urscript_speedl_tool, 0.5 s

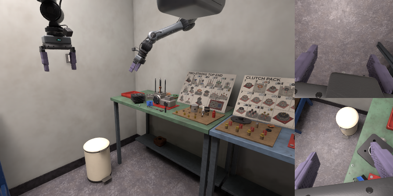R -110 101 1266, -52 84 15, 30 2 95, 94. L -362 42 671, 0 100 0, 71 0 71, 94. Base. Camera 403, 0 25 97, 100 1 0

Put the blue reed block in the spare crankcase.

speedl(in_tool([-0.184, 0.197, -0.115, 0.23, -0.53, -0.82]), a=5) # right
rq_move(0) # right
speedl(in_tool([0.000, 0.000, 0.000, 0.00, 0.00, 0.00]), a=5) # left
rq_move(0) # left
set_base([0.000, 0.000, 0.000])
